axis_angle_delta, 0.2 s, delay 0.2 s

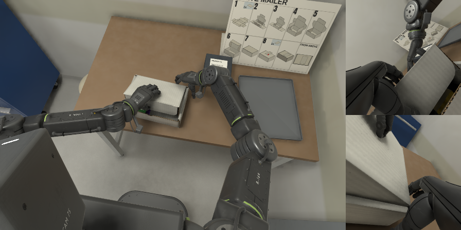R 611 -95 859, -6 10 -99, 52 85 5, 81, tips 13 -11 103, 17 82 106, 3 90 105, -11 90 103, -23 87 86. L 511 19 916, 41 -22 -88, -78 41 -47, 57, tips 13 -4 105, 18 -74 105, 3 -73 105, -10 -69 102, -23 -70 92. Base. Camera 126 -112 1652, 41 6 -91, 16 -99 1

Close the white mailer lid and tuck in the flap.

right position: -0.1 0.0 -0.1; rotation: -0.07 -0.30 0.95 0.2; thumb: 0.0 0.0 0.0; index: 0.1 -0.2 0.0; middle: 0.0 0.0 -0.1; little: 0.0 0.0 0.0
left position: -0.1 -0.2 -0.9; rotation: 0.49 0.87 0.00 13.1; gripper: 6.1; thumb: 0.0 0.2 0.0; index: 0.0 -0.1 0.0; middle: 0.0 -0.2 0.0; ring: 0.0 -0.2 0.0; little: 0.0 -0.2 0.0
base: 0.0 0.0 0.0
